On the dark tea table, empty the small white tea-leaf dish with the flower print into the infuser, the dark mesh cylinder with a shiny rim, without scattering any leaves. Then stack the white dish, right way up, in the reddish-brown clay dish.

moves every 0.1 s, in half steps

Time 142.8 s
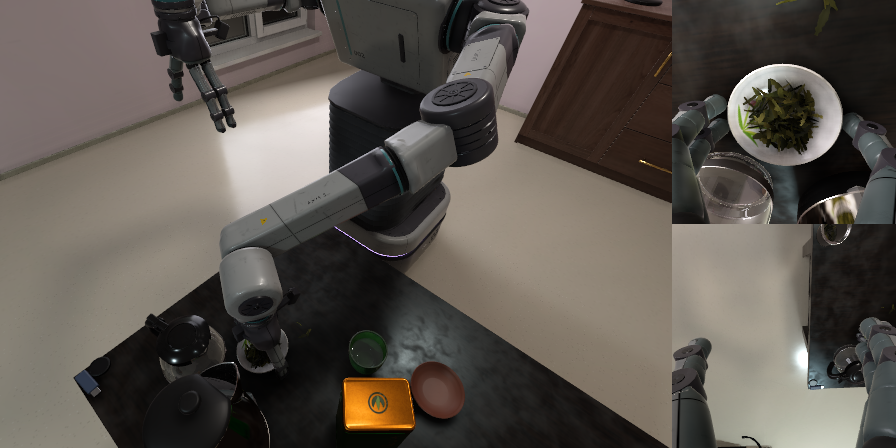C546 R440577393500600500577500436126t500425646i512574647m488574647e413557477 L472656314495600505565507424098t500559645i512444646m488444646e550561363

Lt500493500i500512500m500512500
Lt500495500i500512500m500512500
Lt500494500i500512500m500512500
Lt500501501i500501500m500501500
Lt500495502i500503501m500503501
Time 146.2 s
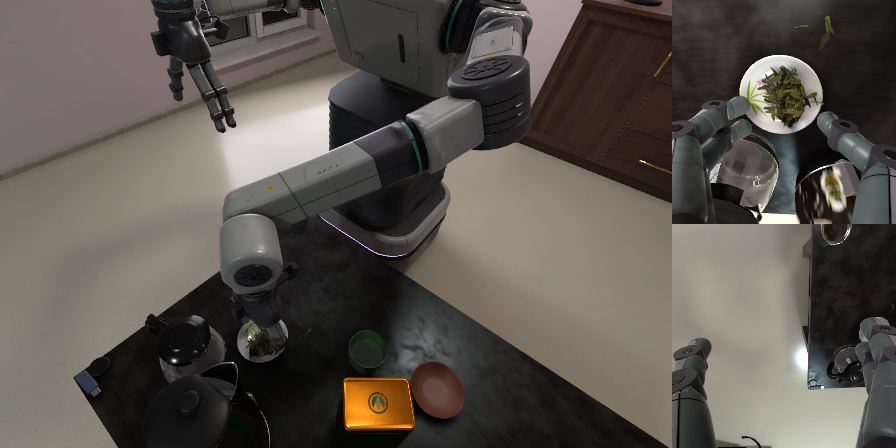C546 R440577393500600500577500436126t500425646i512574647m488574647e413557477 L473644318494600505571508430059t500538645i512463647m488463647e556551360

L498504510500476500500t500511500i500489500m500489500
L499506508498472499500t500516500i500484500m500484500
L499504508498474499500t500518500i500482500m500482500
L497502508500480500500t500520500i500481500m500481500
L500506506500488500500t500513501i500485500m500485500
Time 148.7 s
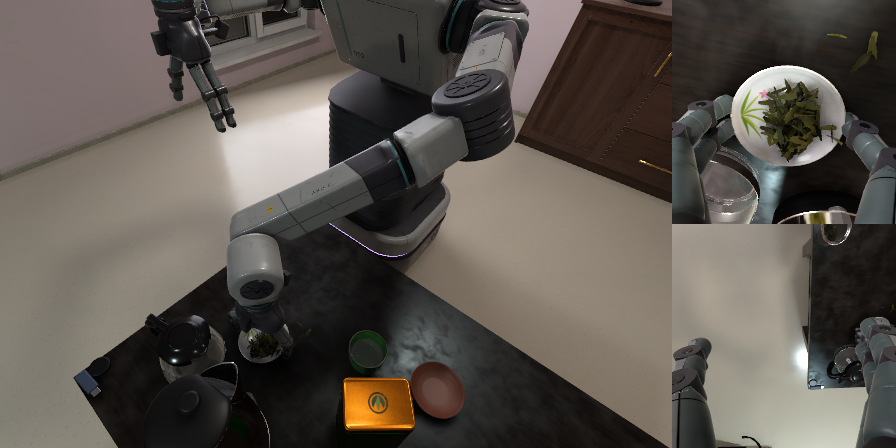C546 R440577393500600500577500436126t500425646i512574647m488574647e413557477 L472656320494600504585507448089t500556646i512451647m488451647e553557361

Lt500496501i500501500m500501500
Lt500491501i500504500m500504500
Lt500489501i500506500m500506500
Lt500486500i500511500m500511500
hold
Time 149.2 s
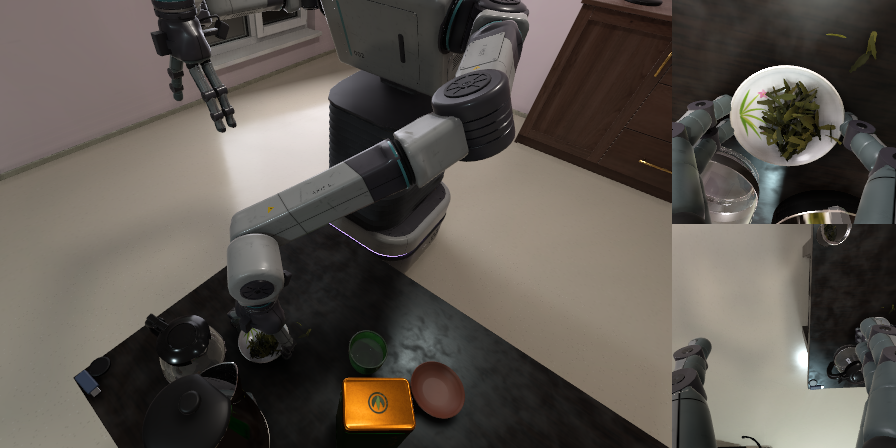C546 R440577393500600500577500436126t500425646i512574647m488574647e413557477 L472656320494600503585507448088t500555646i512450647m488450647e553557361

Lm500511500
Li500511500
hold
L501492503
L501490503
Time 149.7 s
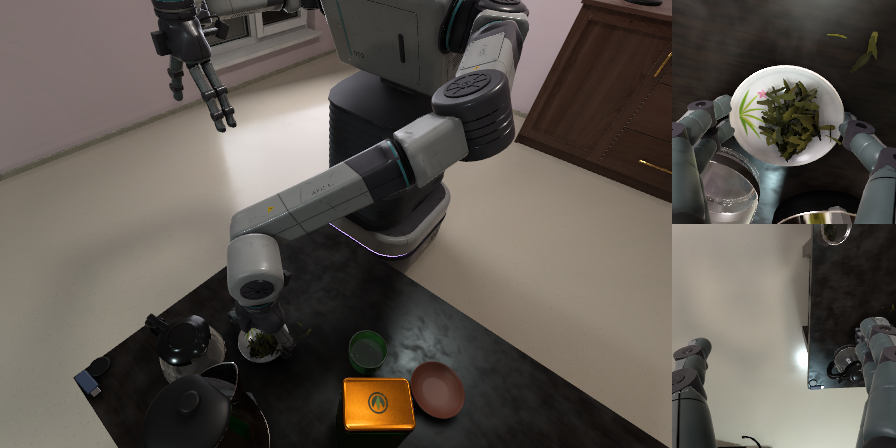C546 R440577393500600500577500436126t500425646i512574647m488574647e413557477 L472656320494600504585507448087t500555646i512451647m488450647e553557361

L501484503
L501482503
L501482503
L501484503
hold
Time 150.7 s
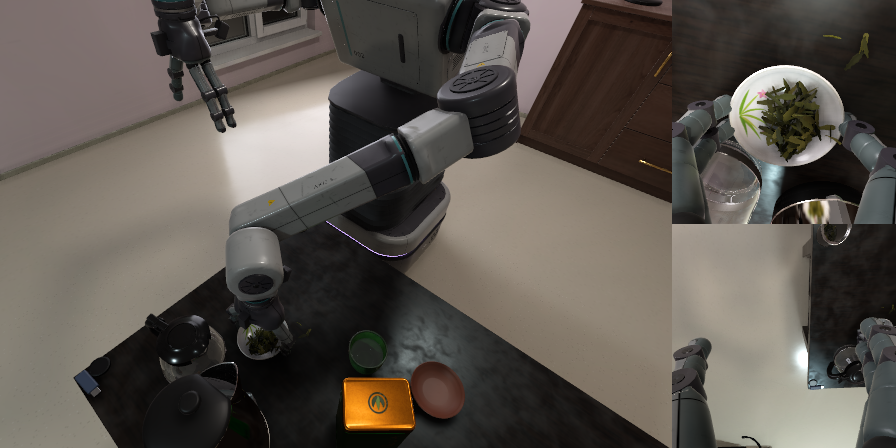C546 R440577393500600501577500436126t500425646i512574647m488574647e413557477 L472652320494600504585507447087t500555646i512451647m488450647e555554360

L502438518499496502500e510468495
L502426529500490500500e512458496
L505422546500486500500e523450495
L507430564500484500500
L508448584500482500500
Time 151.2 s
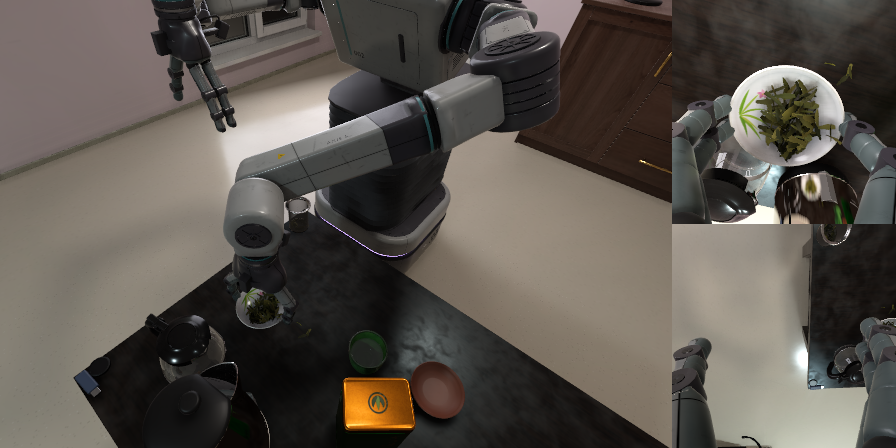C546 R440577393500600500577500436126t500425646i512574647m488574647e413557477 L473636329493600502589507455087t500555646i512451647m488450647e563542358

L509470594500480500500
L508488601502480501500e510476502
L508494601502482501500
L510496603504482499500
L510498603509482499500
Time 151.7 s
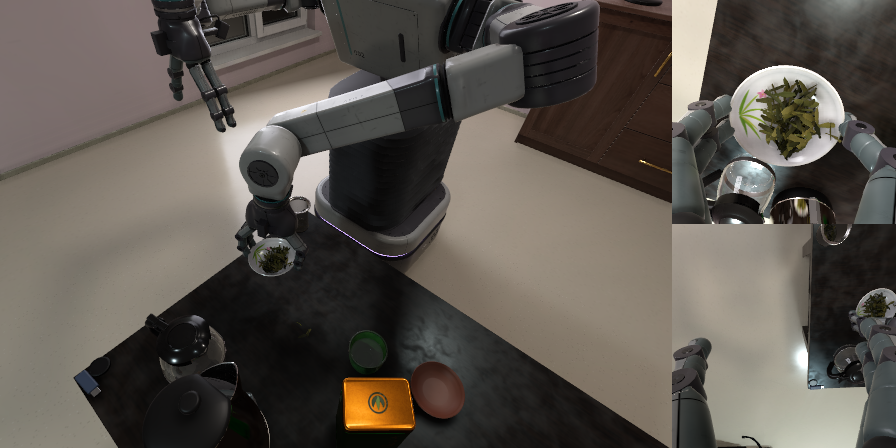C546 R440577393500600500577500436126t500425646i512574647m488574647e413557477 L475632354492600502595508471087t500555646i512451647m488450647e568534358

L509500599515482501500e500498500
L508500601516482502500e500498500
L510500601518480502500e496502501
L508496601518480502500
L511498600519482500500
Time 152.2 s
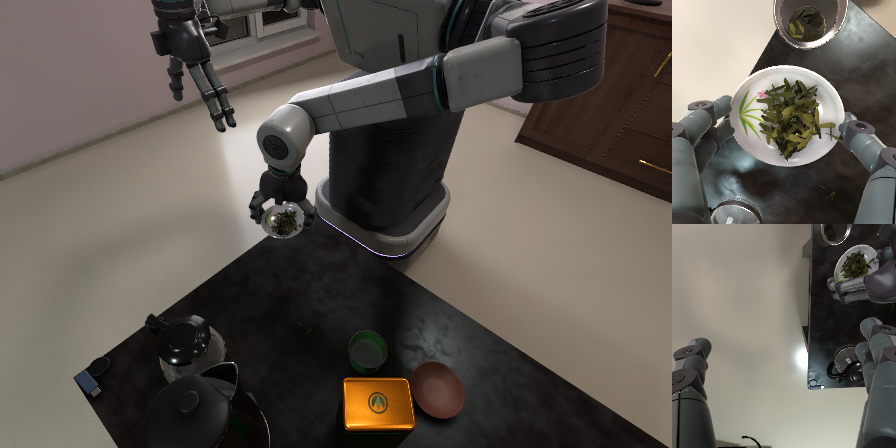C546 R440577393500600500577500436126t500425646i512574647m488574647e413557477 L476633379490598514599512489087t500555646i512451647m488450647e569533358

L510500601519482500500
L509500599518482498500e485510501
L508500601518482498500e482506502
L508498590517486500500e482508502
L508498579515490499500e485512501
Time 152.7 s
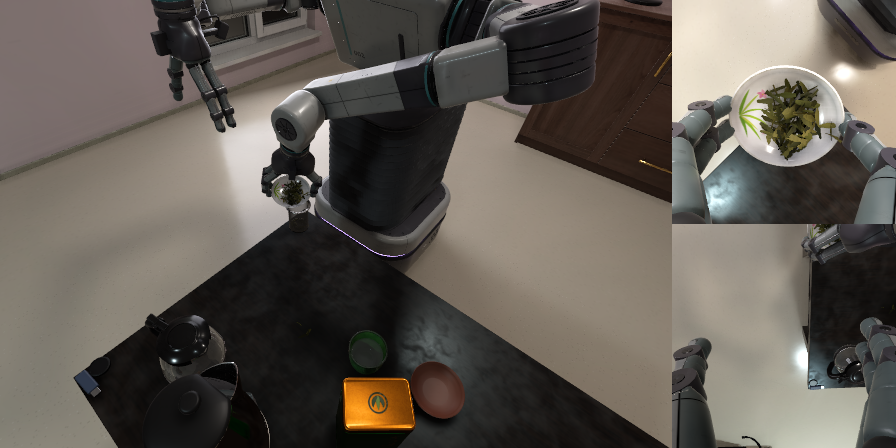C546 R440577393500600500577500436126t500425646i512574647m488574647e413557477 L478633404487595527599512506087t500554646i512451647m488450647e567534358

L506500560511494500500e487512500
L505498540508498501500e491510501
L505498523
hold
hold
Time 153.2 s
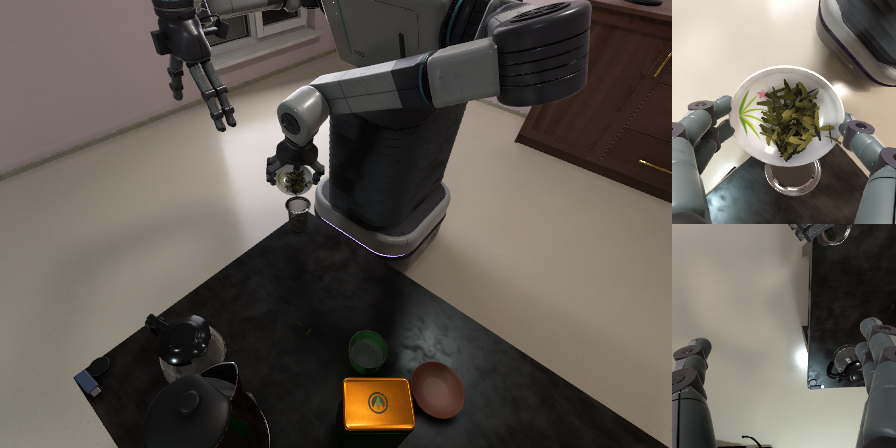C546 R440577393500600500577500436126t500425646i512574647m488574647e413557477 L479634414486593533599511509087t500554646i512451647m488450647e566535359

hold
hold
hold
L500496500
L501498498
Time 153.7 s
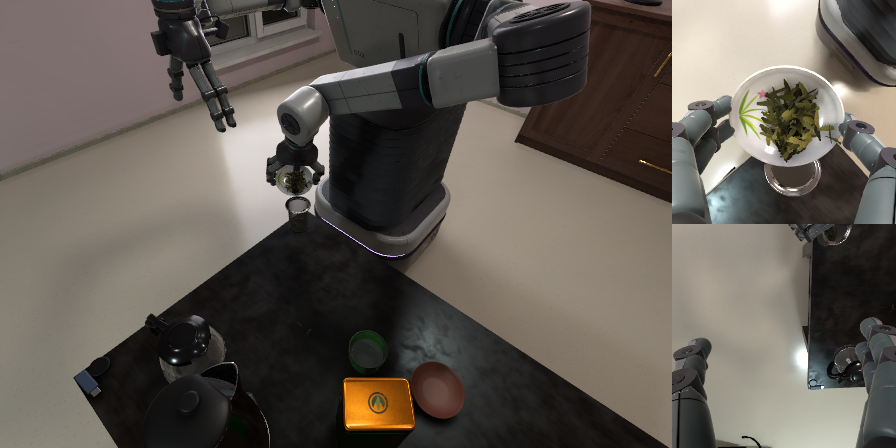C546 R440577393500600500577500436126t500425646i512574647m488574647e413557477 L479634414486593533599511509087t500554646i512451647m488450647e566535359

hold
hold
hold
L502494505509480493500
L504494508519460483500
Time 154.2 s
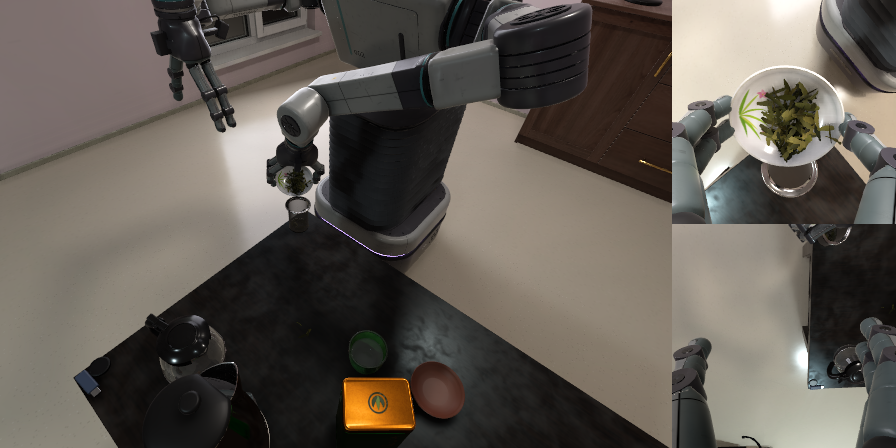C546 R440577393500600500577500436126t500425646i512574647m488574647e413557477 L479634414487593535598508518087t500554646i512451647m488450647e566535359

L504492501527440473500e508518495
L503492497533430467500e513518494
L501492492533430467500e513518494
L500492494530440468500e510518495
L501494496521460478500
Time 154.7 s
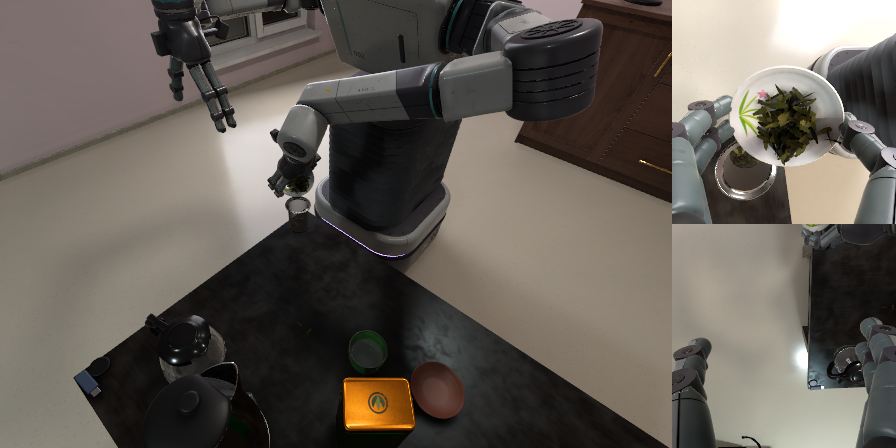C546 R440577393500600501577500436126t500425646i512574647m488574647e413557477 L479632413486584552572472564087t500554646i512451647m488450647e570538357

L501494498511480487500
L502496501504492495500
hold
L501498503500500500500
hold
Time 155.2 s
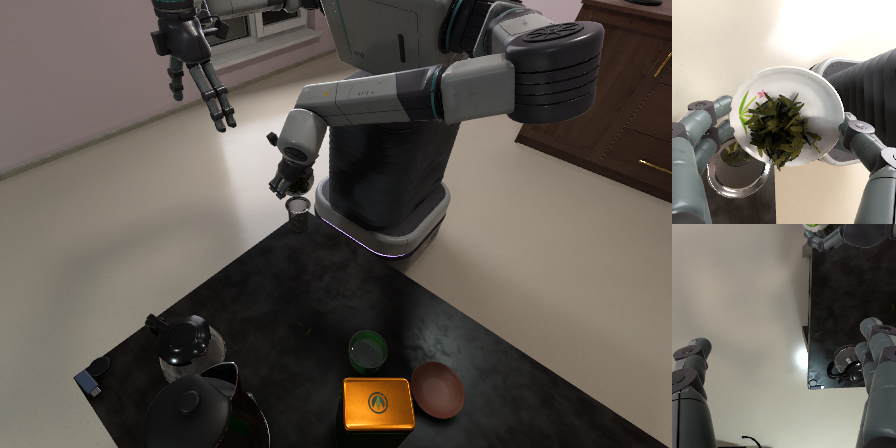C546 R440577393500600500577500436126t500425646i512574647m488574647e413557477 L479632413486583554567468567087t500554646i512451647m488450647e571539357

hold
L500498500495518513500
L499500497492538527500
L501502496490556539500
L503500497491562542500e512534496
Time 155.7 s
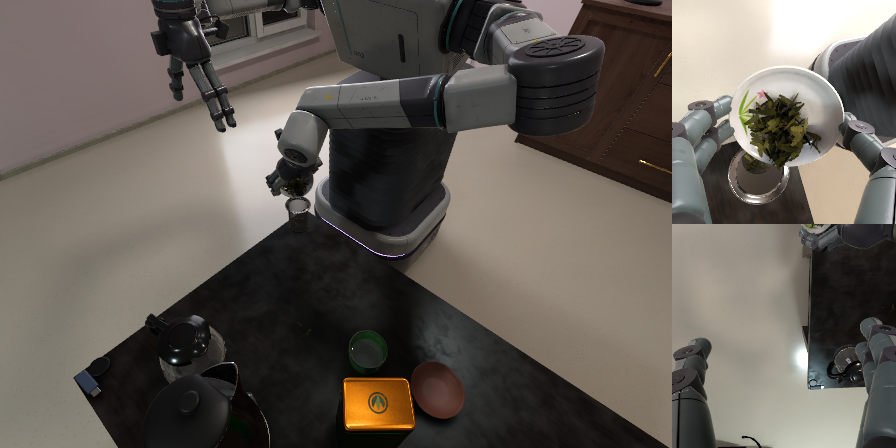C546 R440577393500600500577500436126t500425646i512574647m488574647e413557477 L479633412485583554588486546087t500554646i512451647m488450647e572543356

L509498499493560542500
L510496497500548536500
L510498497508532526500
L507498492515516516500
L506494489526506509500
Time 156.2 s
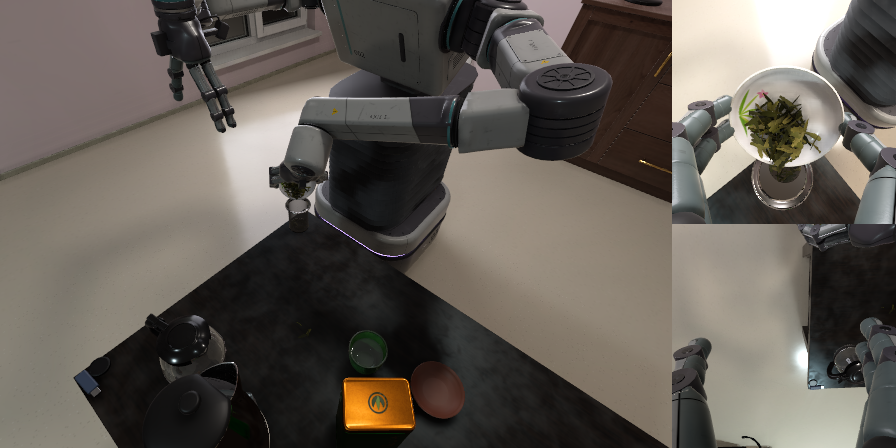C546 R440577393500600500577500436126t500425646i512574647m488574647e413557477 L481633411483576563598509517087t500554646i512451647m488450647e579551355

L505492485538502507500e519552500
L505492481550500509500e516566504
L504492476560500511500
L505492474564500510500e505598517
L504492472566500511500e497614526
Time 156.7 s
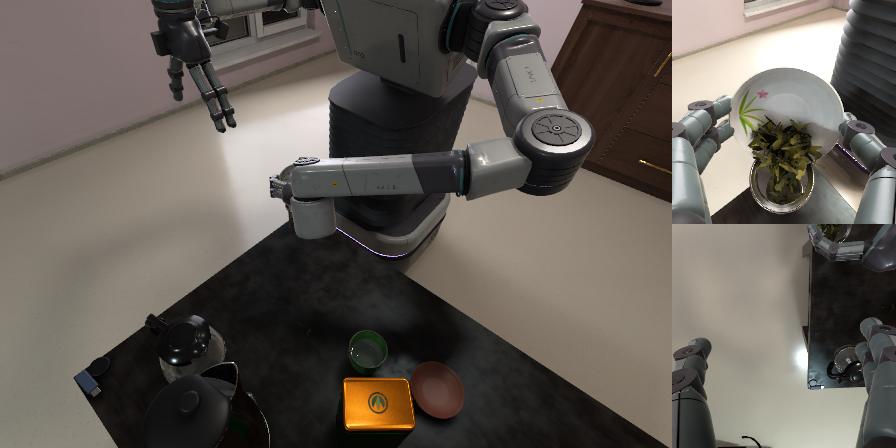C546 R440577393500600500577500436126t500425646i512574647m488574647e413557477 L482630405478536591598508521087t500554646i512451647m488450647e584568357

L505496474564500512500e489618536
L506502477560500511500e481612542
L504502482552500508500e476592544
L505504487542500507500e473574539
L502498494524500504500e478542526
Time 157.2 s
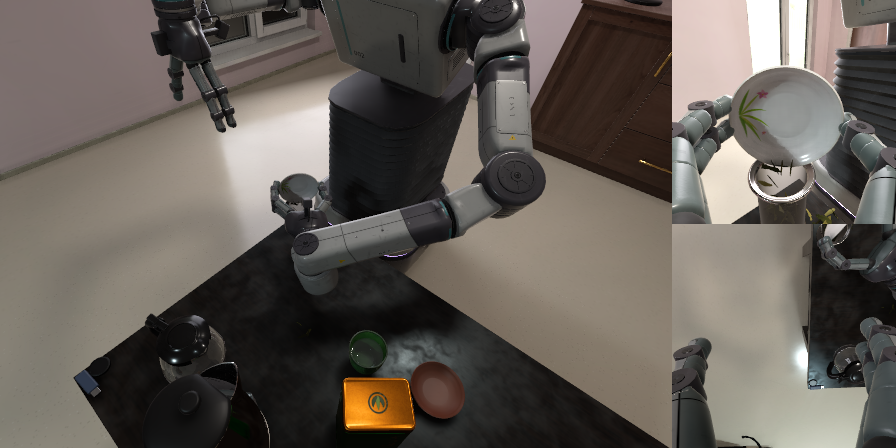C546 R440577393500600500577500436126t500425646i512574647m488574647e413557477 L483630399476491597597506524087t500554646i512451647m488450647e582592366

hold
L499496502
hold
hold
hold
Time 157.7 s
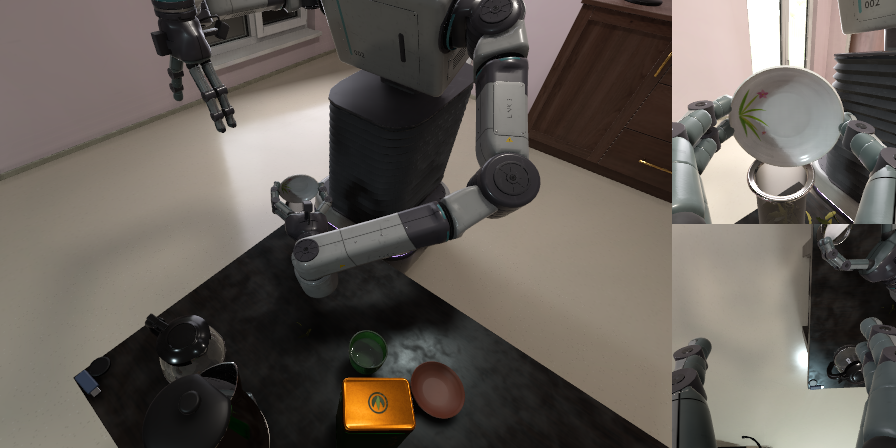C546 R440577393500600501577500436126t500425646i512574647m488574647e413557477 L483630399477489597597506524087t500554646i512451647m488450647e581594367

L501496503
hold
L501496503
L501496504
hold
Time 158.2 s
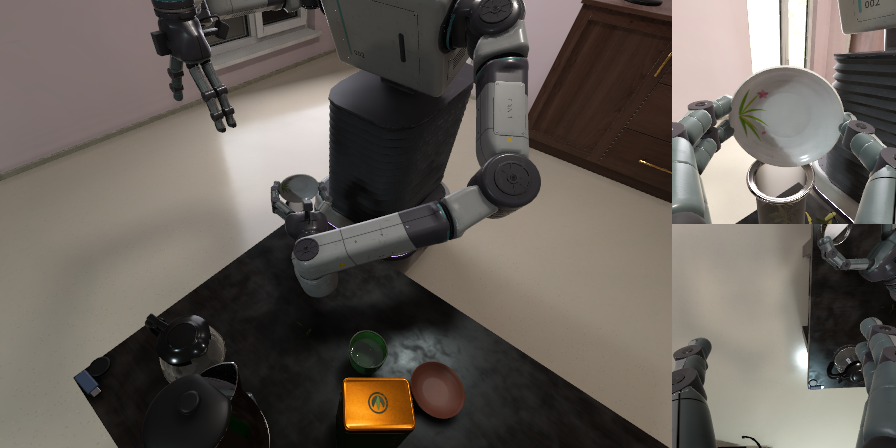C546 R440577393500600500577500436126t500425646i512574647m488574647e413557477 L483630400477489597597506524087t500554646i512451647m488450647e581594367

hold
hold
L507484492493500502500e504502499
L516472480485500505500e520500499
L526462463478500509500e534494495
L537464450471500509500e538482490
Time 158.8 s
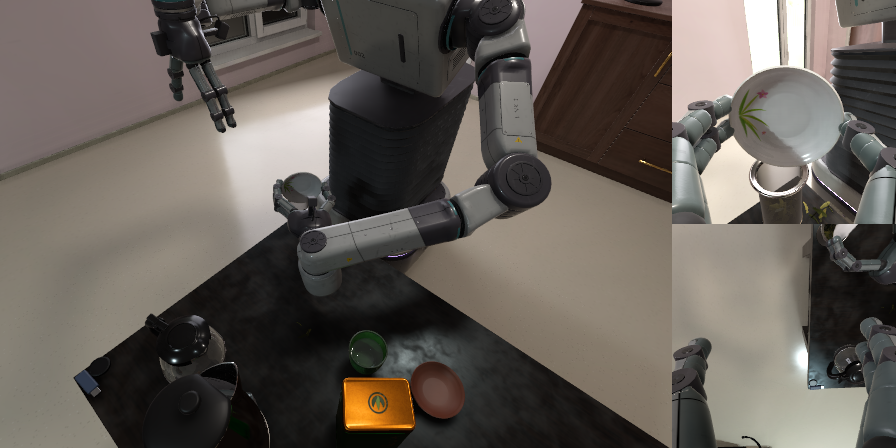C546 R440577393500600500577500436126t500425646i512574647m488574647e413557477 L486626396477497597597511523087t500554646i512451647m488450647e586594367

L545470435464500511500
L549476428462502512500
L552484425462504512500
L552490427464504512500
L552492427464506511500
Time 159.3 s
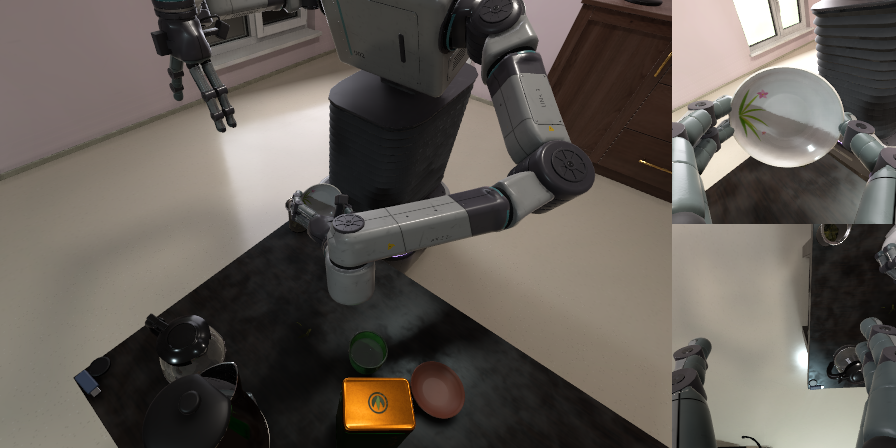C546 R440577393500600500577500436126t500425646i512574647m488574647e413557477 L499622378477526594595527516087t500554646i512451647m488450647e598585363

L552492427462506510500e520466490
L550492427462508510500e519462490
L552494427462508510500e519460490
L551494429462510510500e517468493
L552492427461512509500e518472496
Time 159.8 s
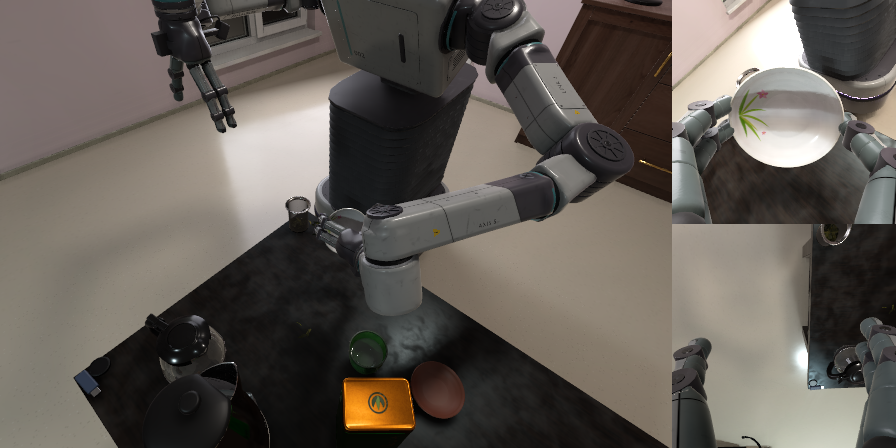C546 R440577393500600501577500436126t500425646i512574647m488574647e413557477 L512622358479553582592538499087t500554646i512451647m488450647e605575361

L551492429463512508500e514478497
L551494429463512508500
L551494429464512506500
L551492429462514505500
L548492430463514504500
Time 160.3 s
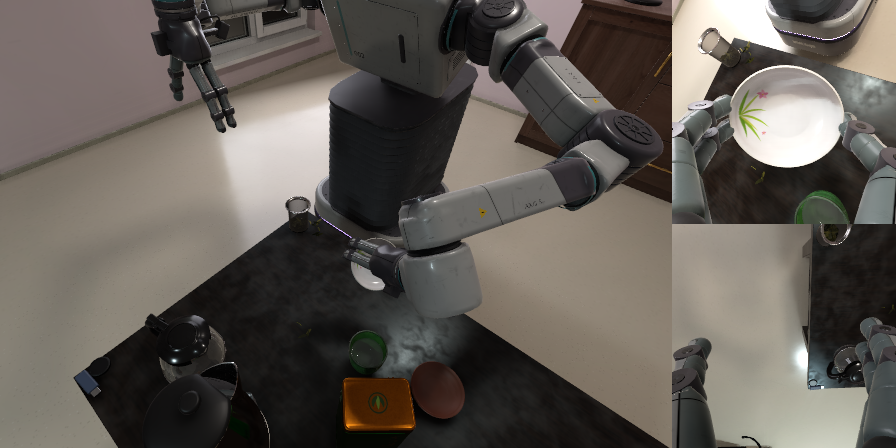C546 R440577393500600501577500436126t500425646i512574647m488574647e413557477 L525622339483576563588540476087t500554646i512451647m488451647e612569362

L548494430463516504500
L550496431464516504500
L550498431465516502500e512486502
L550500431464516500500
L551502429462518499500
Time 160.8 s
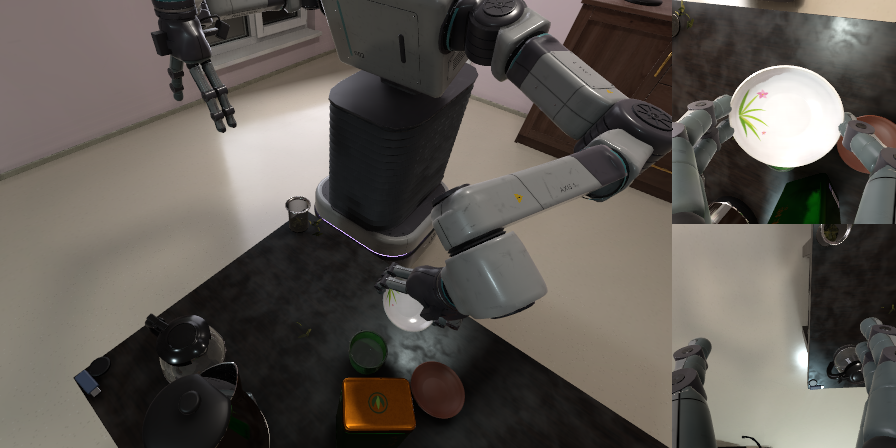C546 R440577393500600500577500436126t500425646i512574647m488574647e413557477 L538622319488592538582530452087t500554646i512451647m488451647e617565363

L550508431462518499500
L549512435465518498500
L545512440469516497500
L539510446472514496500
L529508461477510498500
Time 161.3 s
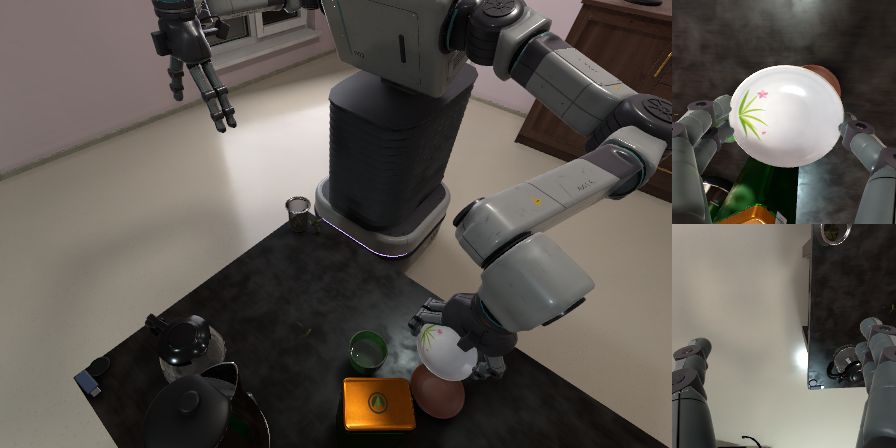C546 R440577393500600501577500436126t500425646i512574647m488574647e413557477 L550626302494599512574513434087t500554646i512451647m488451647e622564365

L519504477484508498500
L508500490
L503496497
hold
hold
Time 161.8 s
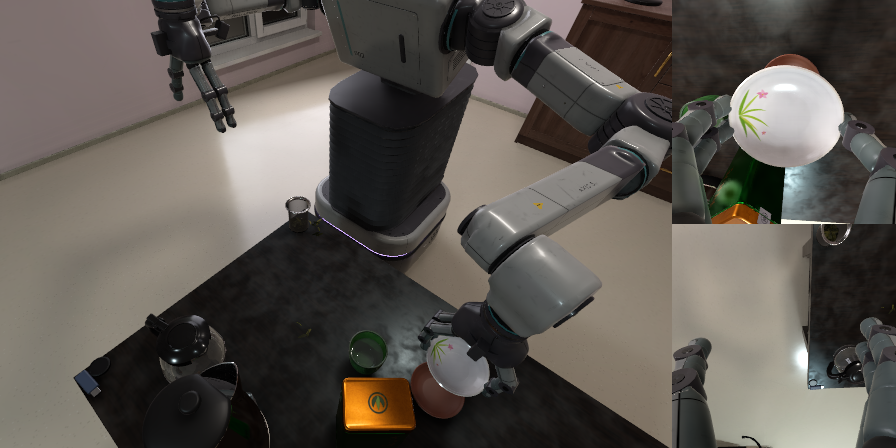C546 R440577393500600501577500436126t500425646i512574647m488574647e413557477 L553627298495600505572507431087t500554646i512451647m488451647e624564366

hold
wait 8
R517504506499504502500t500503500i500498500m500498500e500492500
R537514509497508503500t500508500i500492500m500492500e496482505
R559524513496514505500t500512500i500488500m500488500e494466506
R576532514496518505500t500511500i500489500m500489500e496454505
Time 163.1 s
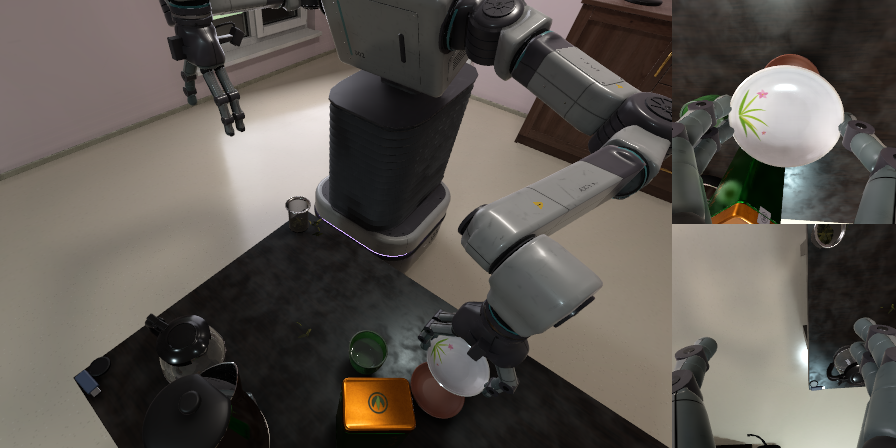C546 R447580394498600499573501432117t500432646i512566647m488566647e412553478 L553627298495600505572507431087t500554646i512451647m488451647e624564366

R588538517496522505500t500509499i500490499m500490499e503448497
R593540519496524505500t500506500i500489500m500489500e512468485
R595544519496524505500t500505500i500489500m500489500e516498472
R596548517494524506500t500505500i500488500m500488500
R594554517494524506500t500507500i500489497m500489497
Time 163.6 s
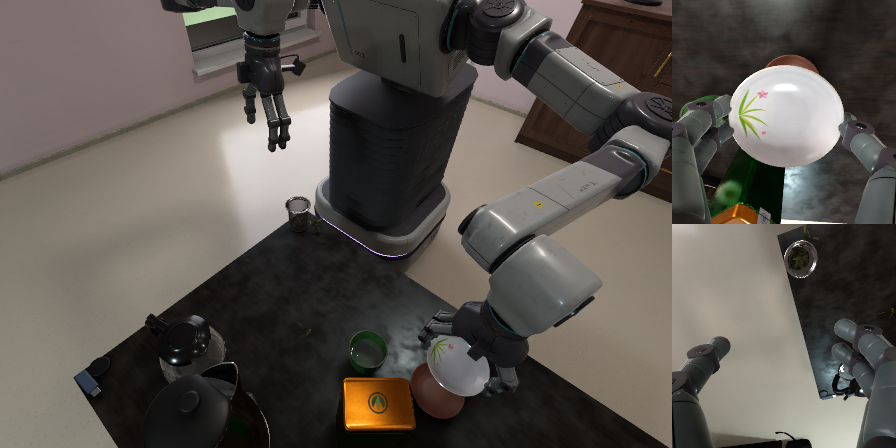C546 R470592398491600497558502419090t500443646i512550647m488550647e415547474 L553628298495600505572507431087t500554646i512451647m488451647e624564366

R592554516494524506500t500508500i500489493m500489493
R588560517495524507500t500508500i500488487m500488487
R583566517495524507500t500509497i500488486m500488486
R572574513495524507500t500509494i500489490m500489490
R566582511494524506500t500509491i500497496m500497496e541536462
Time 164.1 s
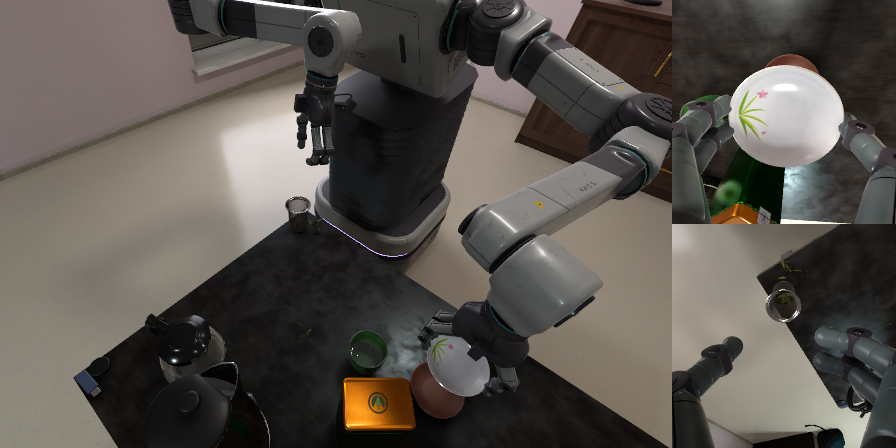C546 R491609401484599495539502408058t500456643i512531632m488531632e424554463 L553627298495600505572507431087t500554646i512451647m488451647e624564366

R552590508494522504500t500510488i500497499m500497499e539538469
R538592507496518505500t500511489i500497500m500497500
R521588506497512503500t500509493
R509580503t500506499i500498499m500498499
R500556500t500504502i500493497m500493497
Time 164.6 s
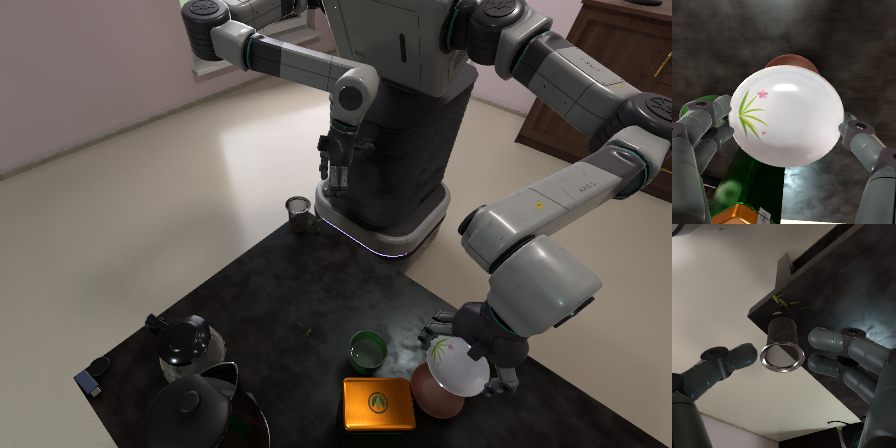C546 R500632402479598495526500403039t500471630i512527631m488527631e431564458 L553628298495600505572507431087t500554646i512451647m488451647e623564366

R496538501t500497500i500499500m500499500
R497518501t500501498
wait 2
Ri500501500m500501500
hold
R499494504
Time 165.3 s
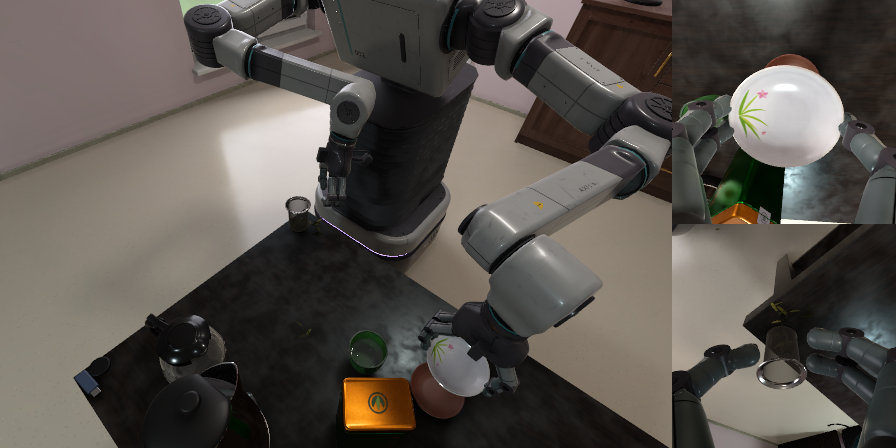C546 R500637402480598494526500404037t500472629i512526631m488526631e432567458 L553627298495600505572507431087t500554646i512451647m488451647e624564366

hold
R499494504
hold
hold
hold
R496510501502494494500t500497500i500504500m500504500
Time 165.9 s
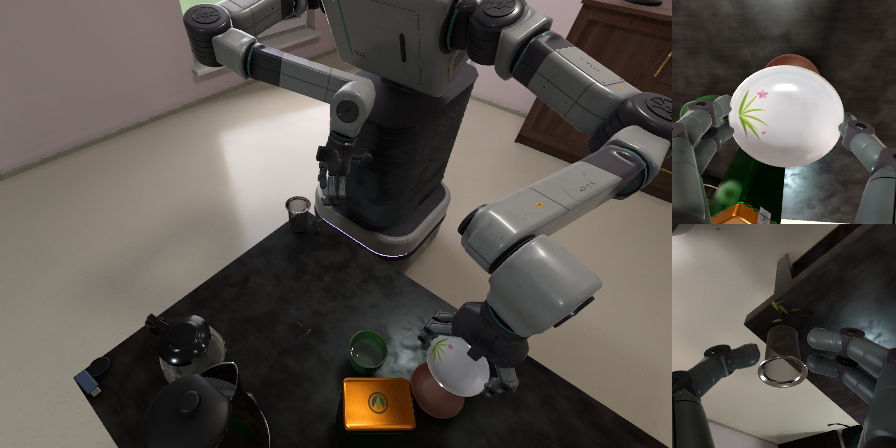C546 R499637402480598494527500404037t500472629i512526631m488526631e431567458 L553627298495600505572507431087t500554646i512451647m488451647e623564366

R492524499504488489500
R485536499506482483500t500497500e482516519
R484544498507478481500
R485548499507476479500
R487548500507478481500
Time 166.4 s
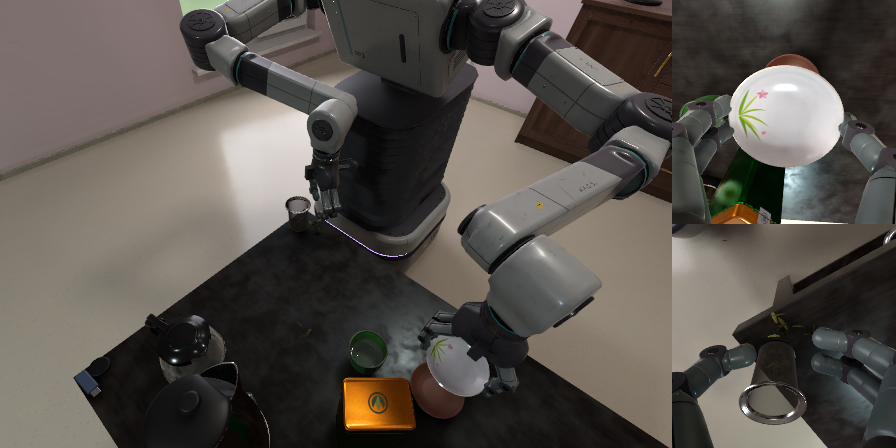C546 R496648402496600499543501410044t500469629i512530631m488530631e427571463 L553627298495600505572507431087t500554646i512451647m488451647e623564366

R490546498505484487500
R494544500
R497538501501498498500
R499530502
R499524502
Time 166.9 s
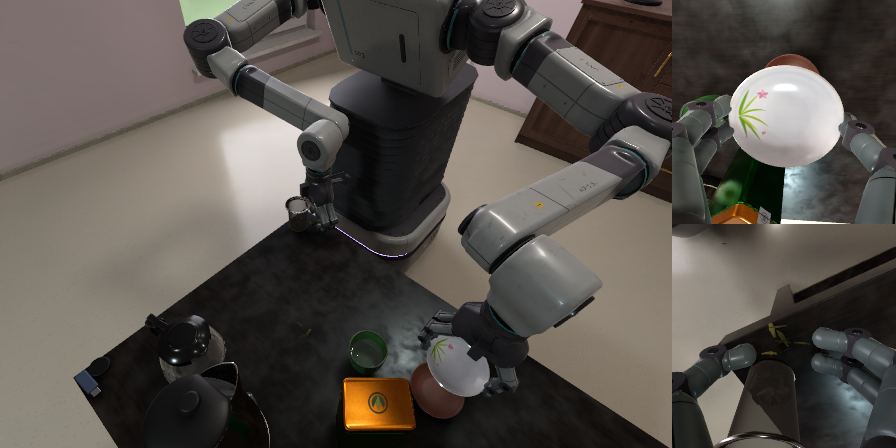C546 R495658401500600501548500412044t500469629i512530631m488530631e427577466 L553627298495600505572507431087t500554646i512451647m488451647e624564366

R499518502
R499510502
hold
hold
hold
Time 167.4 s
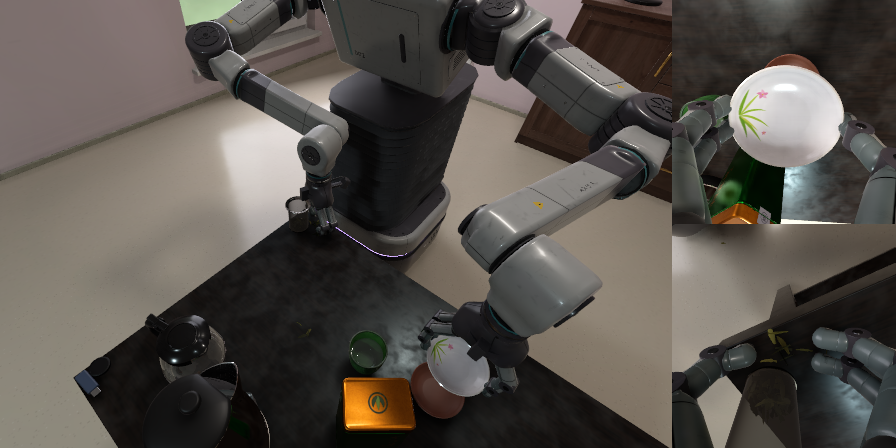C546 R495661401500600500548500412044t500469629i512530631m488530631e427578466 L553627298495600505572507431087t500554646i512451647m488451647e624564366

hold
R499498502
hold
R499500502
R499500502
R499502502
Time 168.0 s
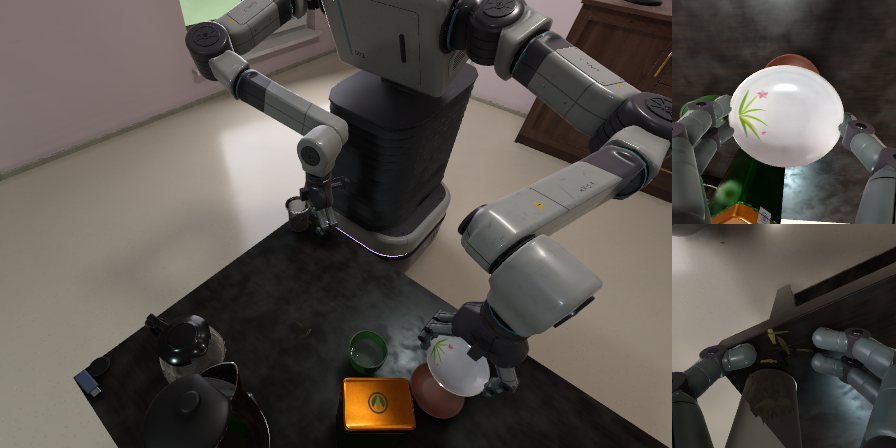C546 R495661401500600500548500412044t500469629i512530631m488530631e427579466 L553627298495600505572507431087t500554646i512451647m488451647e624564366

hold
hold
hold
hold
Rt500505500i500498500m500498500
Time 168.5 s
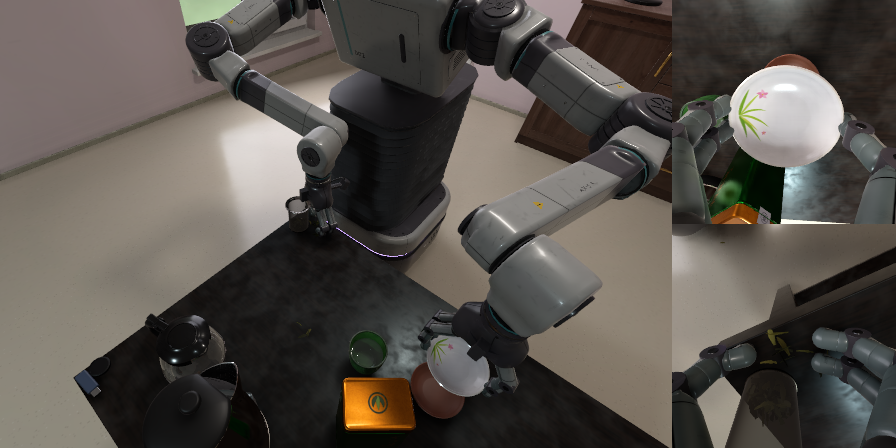C546 R495662401500600500548500412044t500469629i512530631m488530631e427579466 L553627298495600505572507431087t500554646i512451647m488451647e624564366

Rt500507500i500495500m500495500
hold
Ri500495500m500495500
Ri500495500m500495500
Rt500501500i500495500m500495500
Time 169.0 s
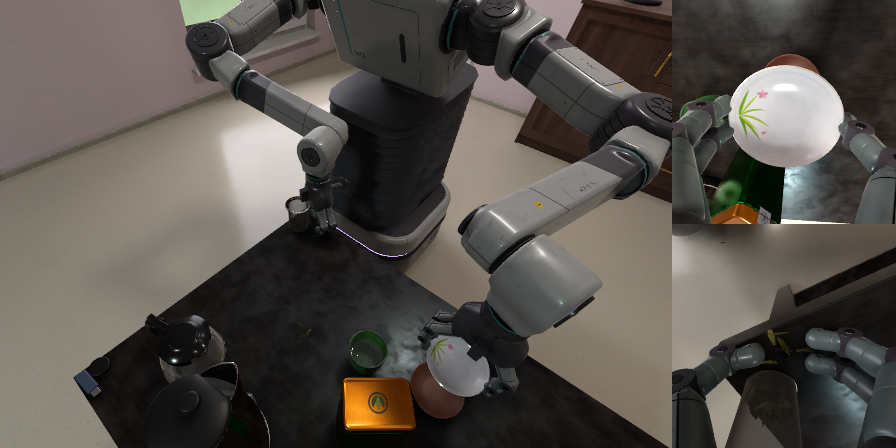C546 R495662401500600500548500412031t500476629i512524631m488524631e427579466 L553627298495600505572507431087t500554646i512451647m488451647e624564366

Rt500501500i500495500m500495500
Rt500502500i500495500m500495500
Rt500503500i500495500m500495500
Rt500504500i500495500m500495500
Rt500504500i500495500m500495500
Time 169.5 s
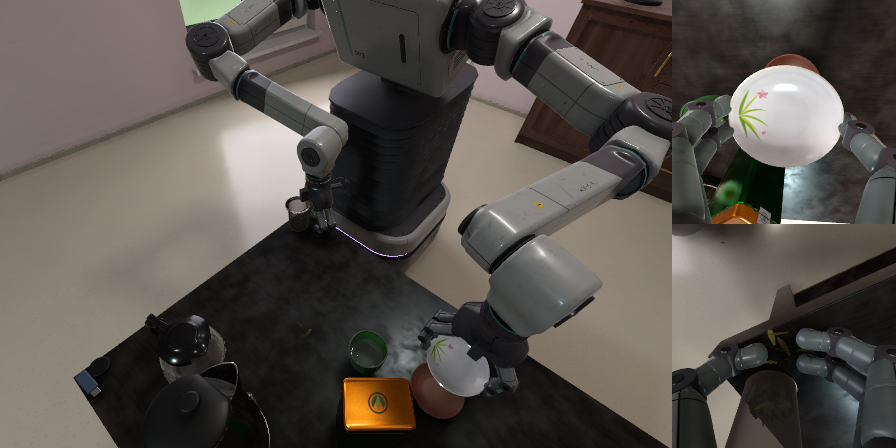C546 R495662401500600500548500412021t500479630i512517631m488517631e427579466 L553627298495600505572507431087t500554646i512451647m488451647e624564366

Rt500504500i500495500m500495500
Rt500504500i500495500m500495500
Rt500504500i500495500m500495500
Rt500504500i500495500m500495500
Rt500504500i500495500m500495500
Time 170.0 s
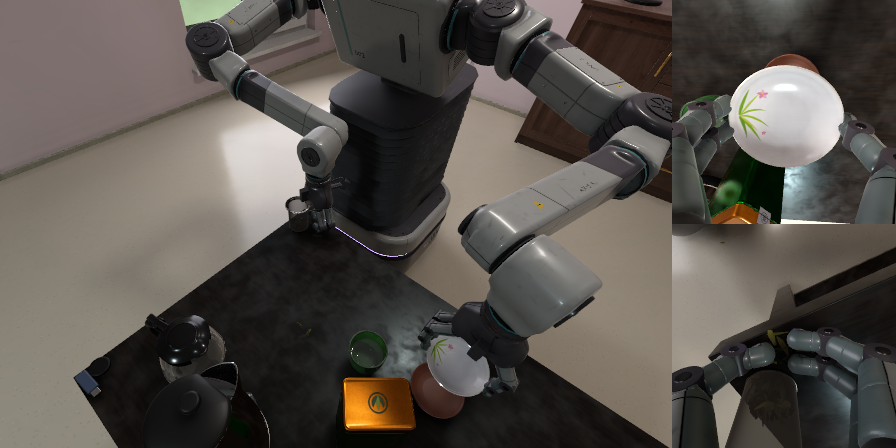C546 R495662401500600500548500412008t500485630i512510631m488510631e427579466 L553627298495600505572507431087t500554646i512451647m488451647e624564366

Rt500505500i500495500m500495500
Rt500505500i500495500m500495500
Rt500505500i500495500m500495500
R501498503t500505500i500495500m500495500
Rt500505500i500496500m500496500
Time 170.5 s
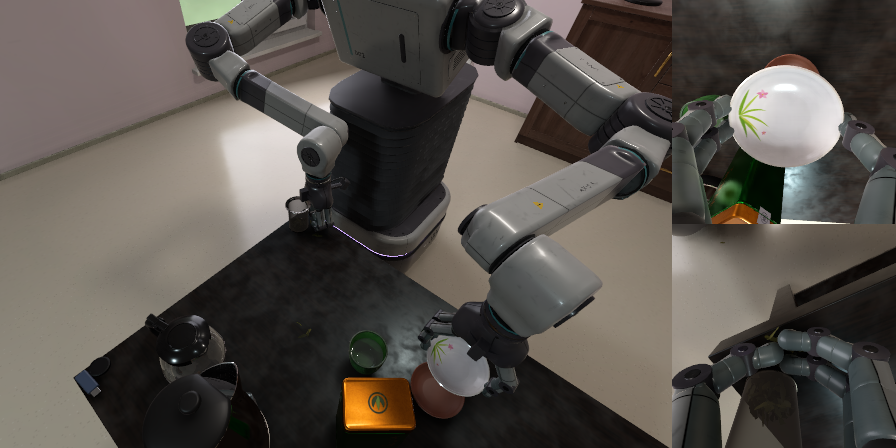C546 R495662401500600500548500412000t500491630i512503631m488503631e427579466 L553627298495600505572507431087t500554646i512451647m488451647e624564366

Rt500505500
Rt500505499
Rt500503499i500499499
R499496502t500502498i500497499m500497499
R499492502t500503497i500496498m500496498
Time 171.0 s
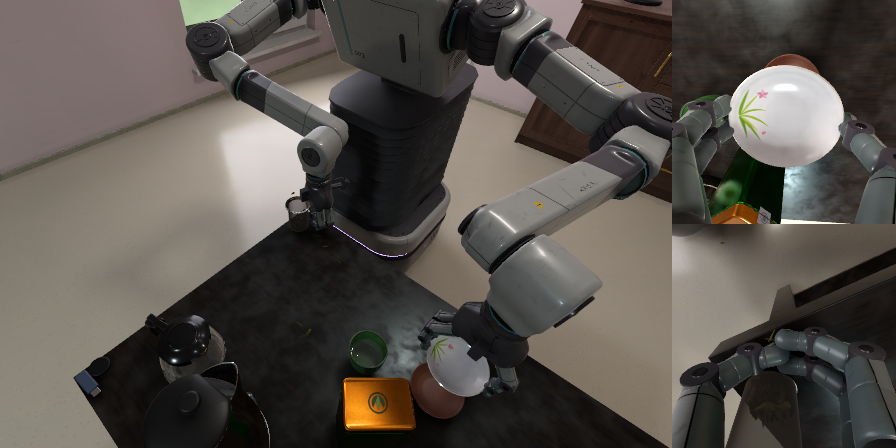C546 R495662401500600500548500412000t500495630i512502631m488501631e427579466 L553627298495600505572507431087t500554646i512451647m488451647e624564366

R499486502
R502482501
R502478501
R504476501
R503474503i500497498
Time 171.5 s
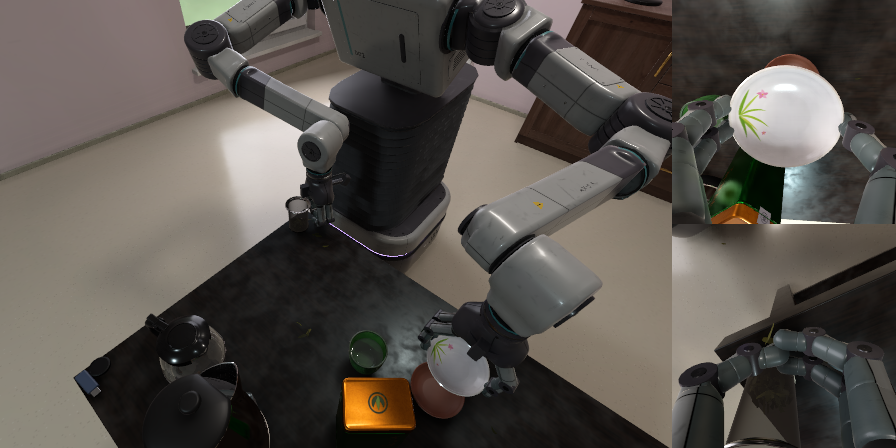C546 R496658401500600500548500412000t500495629i512501631m488501631e427577466 L553627298495600505572507431087t500554646i512451647m488451647e624564366

R503482503
hold
hold
hold
hold
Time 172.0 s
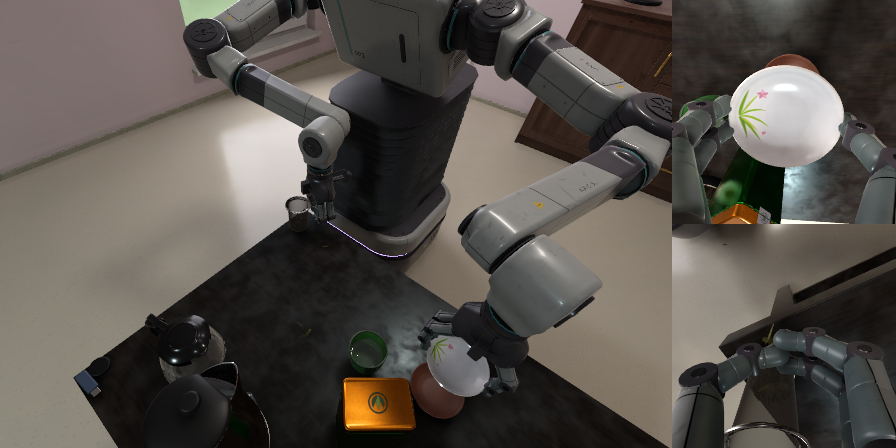C546 R496656401500600500548500412000t500495629i512500631m488501631e427577466 L553627298495600505572507431087t500554646i512451647m488451647e624564366

hold
hold
hold
hold
hold
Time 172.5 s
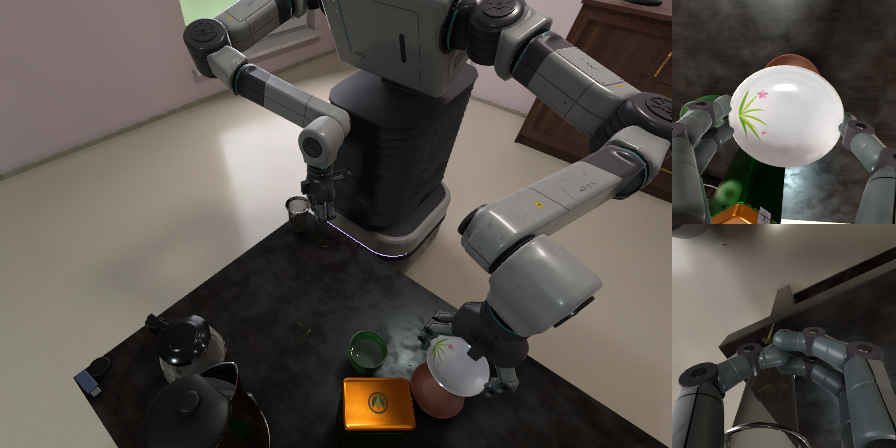C546 R496656401500600500548500412000t500495629i512500631m488501631e427577466 L553627298495600505572507431087t500554646i512451647m488451647e624564366

hold
hold
hold
hold
hold
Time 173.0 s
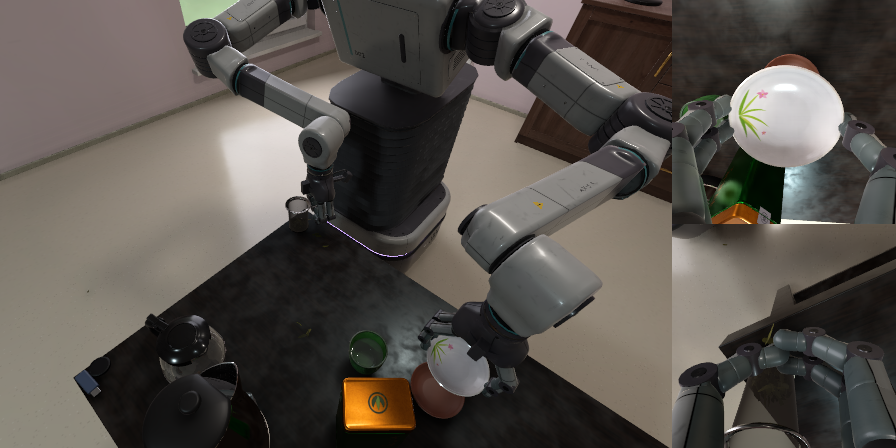C546 R496656401500600500548500412000t500495629i512500631m488501631e427577466 L553627298495600505572507431087t500554646i512451647m488451647e624564366

hold
hold
hold
hold
hold
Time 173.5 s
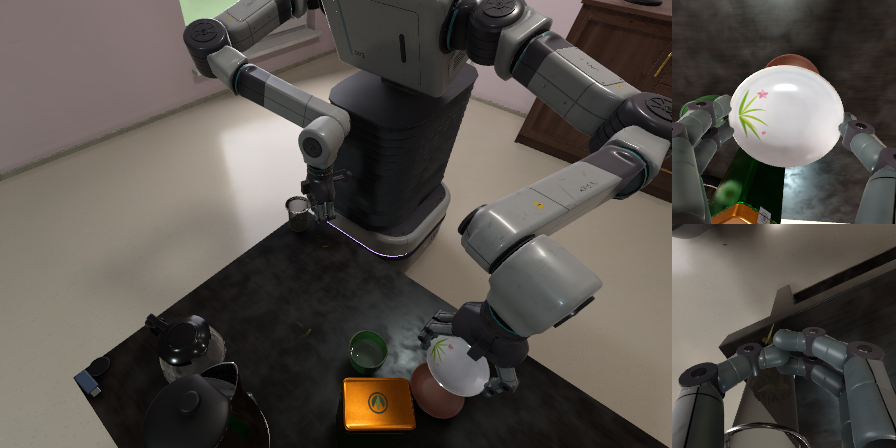C546 R496656401500600500548500412000t500495629i512500631m488501631e427577466 L553627298495600505572507431087t500554646i512451647m488451647e624564366

hold
hold
hold
hold
hold
